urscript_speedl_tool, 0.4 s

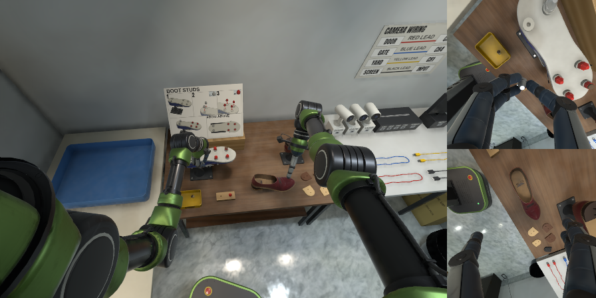R 291 752 504, 0 100 0, 28 0 96, 126, tips 0 -75 146, 12 74 147, -12 74 147. L -99 814 534, 2 100 1, 60 -2 80, 6, tips 0 16 145, 12 -8 146, -12 -7 146. Base. Camera 1817, 0 80 60, 100 0 0

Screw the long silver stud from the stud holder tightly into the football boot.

speedl(in_tool([0.002, 0.002, 0.001, 0.00, 0.00, 0.00]), a=5) # right
rq_move(0) # right
set_thumb([0.000, 0.000, 0.000]) # right
set_index([0.000, 0.000, 0.000]) # right
set_middle([0.000, 0.000, 0.000]) # right
speedl(in_tool([0.158, 0.027, 0.002, -0.01, 0.01, -0.54]), a=5) # left
rq_move(255) # left
set_thumb([0.000, 0.000, 0.000]) # left
set_index([0.000, 0.000, 0.000]) # left
set_middle([0.000, 0.000, 0.000]) # left
set_base([0.000, 0.000, 0.000])
